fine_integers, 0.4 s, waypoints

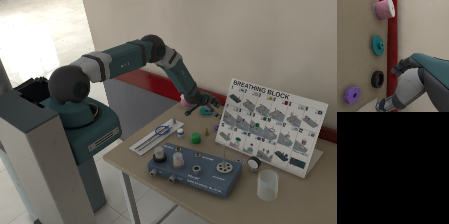R 766 3 81, 40 -44 -80, 78 62 5, 73, tips 15 3 124, 21 91 126, 4 91 125. Base. Camera -354 -816 996, 58 61 -54, 66 -74 -12
76623,256,8054,11220,22635,-3028,7325,1520,258,12445,2067,9071,12576,401,9097,12515,0,0,0

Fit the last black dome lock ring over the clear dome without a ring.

82768,-21,4756,11047,22425,-3016,7332,1554,290,12442,2078,9030,12571,405,9047,12516,-3,0,0
